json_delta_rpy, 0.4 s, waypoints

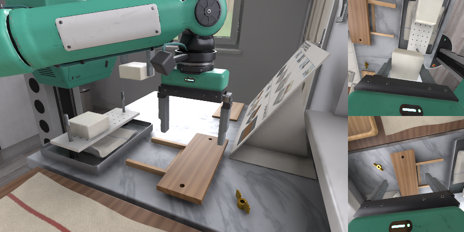R 668 -289 898, 0 0 -100, -100 -2 0, 105. L 441 -133 969, 0 0 -100, -100 1 0, 72. Base. Camera 793 -641 1089, -39 83 -39, 90 43 1

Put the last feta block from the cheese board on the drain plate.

{"right": {"position": {"x": -0.1, "y": 0.6, "z": 0.6}}, "left": {"position": {"x": -46.4, "y": -69.6, "z": -39.1}, "rotation": {"roll": -0.2, "pitch": 0.0, "yaw": -2.1}, "grip": 0.61}, "base": {"forward": 0.0, "left": -0.1, "turn_left": 0.0}}
